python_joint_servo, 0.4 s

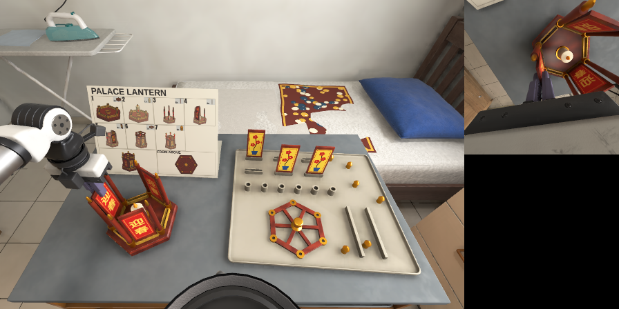R joints -101 98 88 110 82 88 -5, 570 335 166, 2 0 -100, -7 -100 0, 4. Torso joints 634. Base. Head 0 47. Camera 249 0 645, 68 0 -73, 0 -100 0
arm.servo_j([-1.771, 1.715, 1.530, 1.926, 1.427, 1.535, -0.089])
arm.gripper.move(0.004)
torso.move(0.634)
base.move(0.000, 0.000, 0.000)
head.move(0.001, 0.822)

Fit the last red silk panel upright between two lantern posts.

arm.servo_j([-1.781, 1.714, 1.531, 1.935, 1.429, 1.534, -0.087])
arm.gripper.move(0.000)
